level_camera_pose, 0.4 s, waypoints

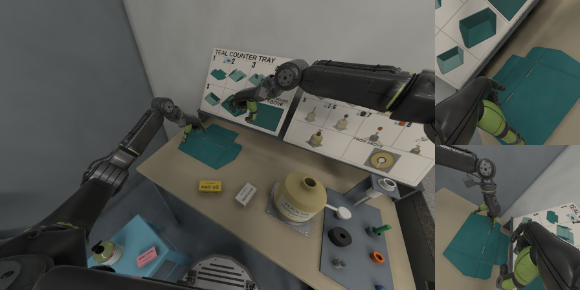R 85 317 463, -9 99 8, -73 -12 68, 30, tips 16 16 107, 16 78 107, 6 44 75, -10 41 66, -21 39 60. L -111 477 534, 0 100 0, -79 0 -62, 72, tips 15 12 123, 15 -105 124, 6 -43 74, -10 -40 67, -21 -39 60. Base. Head 8 45. Camera 1340, 0 71 70, 100 0 0
R521579366491599508427488568030t500500500i500500500m500500500r500500500l500500500 L472619384500600500421500438072t500500500i500500500m500500500r500500500l500500500 B500500500 E500500

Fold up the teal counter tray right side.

R522591366491599508427488568030t500500499m499499500 L473625384500600500421500439072i500500501 E499500
